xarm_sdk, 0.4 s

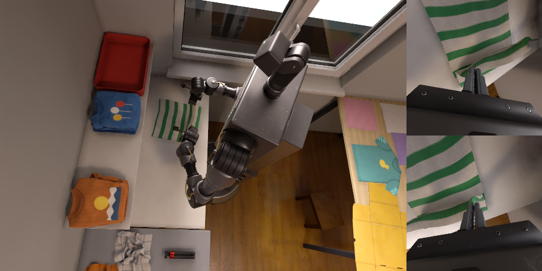R 357 -166 106, 3 1 -100, 18 -98 0, 4. L 295 35 108, 21 -40 -89, -27 -90 34, 4. Base. Camera 172 513 1434, 2 -36 -93, -89 -42 14
right.set_servo_cartesian([357.3, -166.0, 106.2, -179.8, -1.8, 10.5])
right.set_gripper_position(34)
left.set_servo_cartesian([295.5, 35.3, 108.4, 159.3, -17.1, -10.2])
left.set_gripper_position(29)
base.move(0.0, 0.0, 0.0)

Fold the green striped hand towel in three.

right.set_servo_cartesian([375.5, -160.9, 95.1, -181.3, 8.2, 7.2])
right.set_gripper_position(46)
left.set_servo_cartesian([311.7, 39.8, 95.6, 156.8, -8.2, -7.3])
left.set_gripper_position(0)
base.move(0.1, 0.0, 0.0)
